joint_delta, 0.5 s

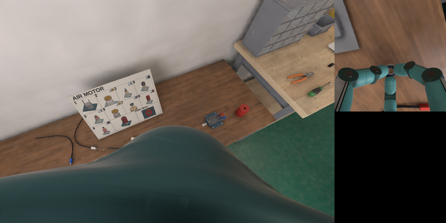R joints -60 -30 123 -40 -88 -96, 204 76 33, 0 0 -100, -91 41 0, 11, tips 0 -12 150, 13 8 150, -13 7 150. Torso joints 725. Base. Camera 91 9 839, 44 6 -90, 14 -99 0

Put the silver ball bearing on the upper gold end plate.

R475502547500463470489t500507496i488493493m512493493 B500500500
